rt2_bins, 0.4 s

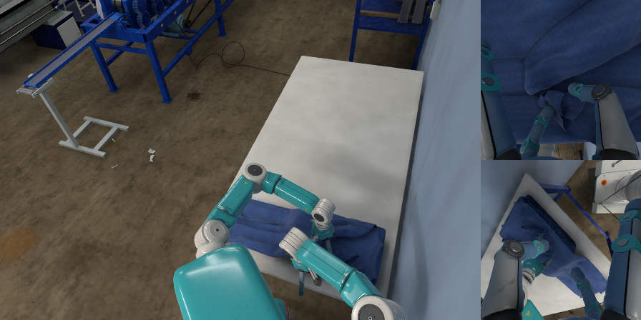R 298 77 317, 28 4 -96, -64 75 -16, 45, tips 0 -29 123, 93 0 111, 0 29 123, -96 0 109. L 460 239 88, 2 -3 -100, 99 -11 2, 31, tips 0 22 123, 96 0 108, 0 -22 123, -92 0 112. Base. Camera -13 -364 1425, 20 65 -74, 91 -40 -11

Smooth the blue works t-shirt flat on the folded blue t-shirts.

0 128 128 128 128 128 128 164 128 128 128 128 128 128 128 128 128 128 128 128 128 128 128 128 128 128 218 128 121 128 128 128 128 128 133 128 128 128 128 128 128 128
